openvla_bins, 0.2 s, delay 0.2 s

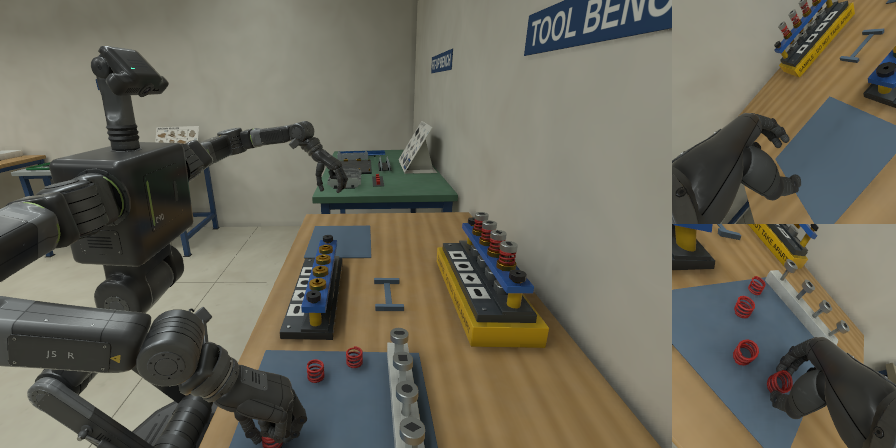R -99 319 565, 4 94 35, 97 -11 20, 26, tips 15 26 124, 23 67 125, 6 68 125, -10 40 62, -21 40 55. L -20 -127 1315, 4 94 35, -93 -9 36, 50, tips 15 -14 124, 24 -80 125, 6 -80 125, -10 -40 66, -21 -39 60. Base. Camera 1359, -4 -94 -35

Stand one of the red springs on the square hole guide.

127 115 123 128 128 128 32 128 128 128 128 128 128 128 128 128 128 129 127 128 128 127 128 128 128 128 128 128 133 128 128 128 128 128 128 128 128 128 128 128 128 128 128 128 128 128 128
